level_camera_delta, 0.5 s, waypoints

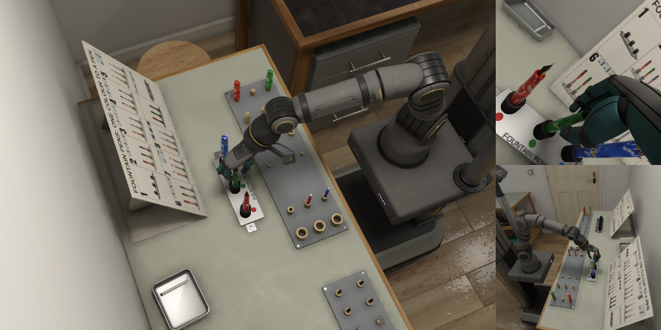R 12 1185 543, 2 100 1, -93 2 -37, 21, tips 13 23 104, 18 56 105, 4 56 105. Base. Camera 2148, 3 90 43, 100 -3 0

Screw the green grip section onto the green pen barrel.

R498497501498380500501t500500500i500500500m499500501
